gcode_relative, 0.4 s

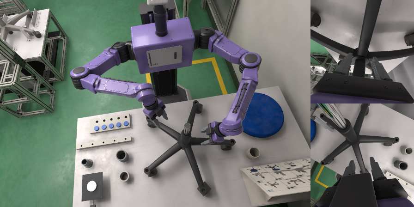R 499 -77 299, 32 24 -92, 62 -78 1, 46. L 588 131 198, -8 -48 -87, 99 -16 0, 58. Base. Camera 862 -68 1211, -45 -3 -89, 13 99 -9

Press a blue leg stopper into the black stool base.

T1 G91 G1 X-36.7 Y-66.2 Z-65.1 A-0.8 B1.4 C6.0 S46.5
